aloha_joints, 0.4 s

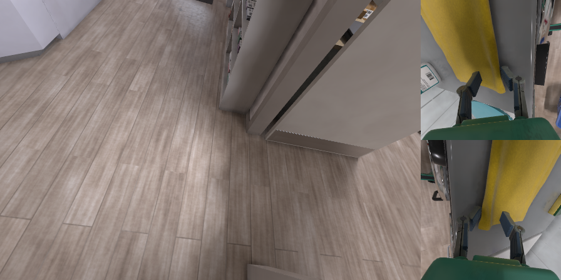R joints 124 -5 39 130 -126 -48 54, 387 -75 347, 47 2 -88, 88 5 47, 40. L joints 125 3 32 139 -135 -51 61, 376 156 347, 47 3 -88, -88 -4 -47, 40. Torso joints 331. Base. Camera -3029 -1567 853, 7 53 -85, 97 17 19
[2.181, 0.054, 0.555, 2.418, -2.348, -0.884, 1.058, 0.35, 2.160, -0.081, 0.687, 2.271, -2.194, -0.846, 0.935, 0.34, 0.331, 0.000, 0.000, 0.000]

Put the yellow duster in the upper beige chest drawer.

[2.319, 0.064, 0.566, 2.428, -2.166, -0.724, 0.923, 0.35, 2.275, -0.056, 0.713, 2.280, -1.995, -0.729, 0.789, 0.34, 0.331, 0.000, 0.000, 0.000]
